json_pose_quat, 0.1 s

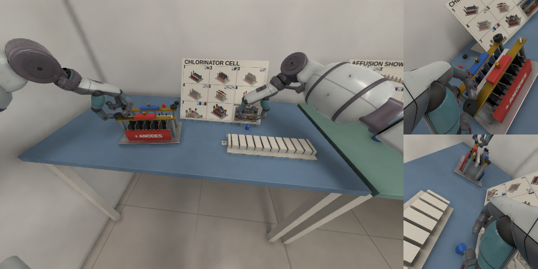R 834 15 56, 1 0 -100, -20 98 0, 19, tips 25 31 133, 25 86 135, 9 54 93. L 562 517 113, 0 -1 -100, -100 9 0, 5, tips 12 -40 134, 40 -75 135, 9 -56 87. Camera 257 31 414, 71 28 -65, 37 -93 0
{"right": {"position": [0.834, 0.015, 0.056], "rotation": [0.003, -0.102, 0.995, -0.002], "gripper": 0.019, "thumb": [0.025, 0.031, 0.133], "index": [0.025, 0.086, 0.135], "middle": [0.009, 0.054, 0.093]}, "left": {"position": [0.562, 0.517, 0.113], "rotation": [0.002, 0.674, -0.739, 0.002], "gripper": 0.005, "thumb": [0.012, -0.040, 0.134], "index": [0.040, -0.075, 0.135], "middle": [0.009, -0.056, 0.087]}}

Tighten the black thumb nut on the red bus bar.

{"right": {"position": [0.834, 0.016, 0.056], "middle": [0.009, 0.055, 0.092]}, "left": {"position": [0.562, 0.518, 0.113], "gripper": 0.006, "thumb": [0.008, -0.038, 0.133], "index": [0.043, -0.077, 0.134]}}
